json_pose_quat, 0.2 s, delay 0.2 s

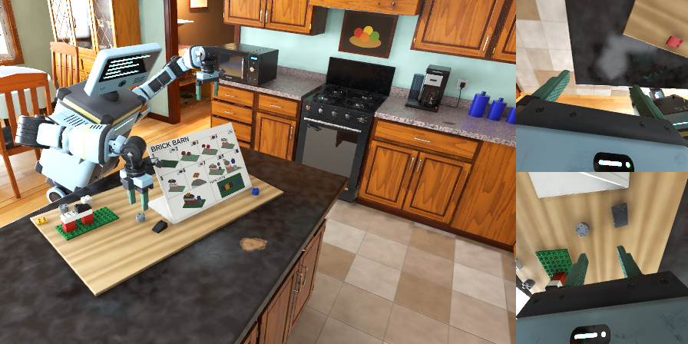R 472 -478 120, -1 0 -100, 92 -40 -1, 54. L 471 302 293, 0 0 -100, -47 -88 0, 110. Base. Camera 1025 -1449 831, -13 87 -47, 98 18 7
{"right": {"position": [0.472, -0.478, 0.120], "rotation": [0.004, -0.837, -0.547, 0.002], "gripper": 0.054}, "left": {"position": [0.471, 0.302, 0.293], "rotation": [0.001, 0.970, -0.242, -0.001], "gripper": 0.110}, "base": [0.000, 0.000, 0.000]}

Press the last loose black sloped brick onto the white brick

{"right": {"position": [0.529, -0.463, 0.077], "rotation": [-0.002, -0.828, -0.561, 0.000]}}
